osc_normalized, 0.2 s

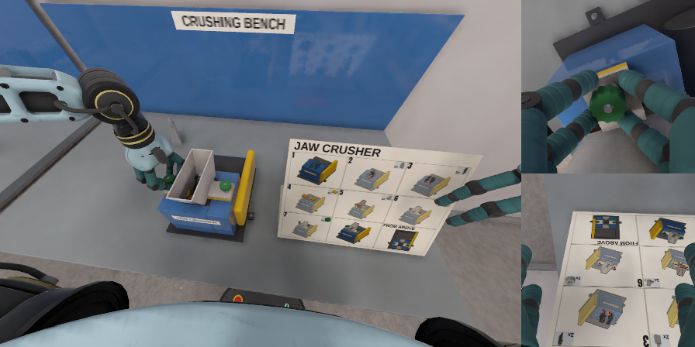R 284 -369 271, 0 0 -100, 0 100 0, 112, tips 19 -66 131, 19 66 131, -19 66 131, -19 -66 131. L 365 265 178, 0 0 -100, 91 -42 0, 14, tips 19 16 131, 19 -15 131, -19 -16 131, -19 16 131. Camera 126 6 542, 60 5 -79, 9 -100 0

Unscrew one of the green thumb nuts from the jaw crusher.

[0.000, 0.000, 0.000, 0.000, 0.000, 0.000, -1.00, 0.000, 0.000, 0.000, 0.000, 0.000, 0.000, 0.000, 0.000, 0.000, 0.000, 0.000, 0.000, 0.000, 0.000, 0.000, 0.000, 0.000, 0.000, 0.74, 0.000, 0.000, 0.000, 0.000, 0.000, 0.000, 0.000, 0.000, 0.000, 0.000, 0.000, 0.000]
